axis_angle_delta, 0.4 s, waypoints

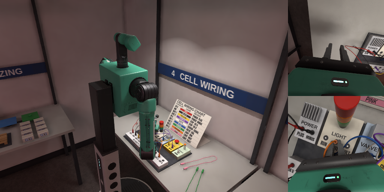R 368 53 67, 44 26 -86, 51 -86 0, 12. L 443 450 192, 0 0 -100, 0 -100 0, 27. Base. Camera -509 -1103 1089, 50 76 -42, 83 -55 -1

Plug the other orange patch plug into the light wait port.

right position: 0.1 -0.1 -1.3; rotation: -0.70 0.71 -0.07 0.3; gripper: 0.0
left position: 0.0 0.0 0.0
base: 0.0 0.0 0.0
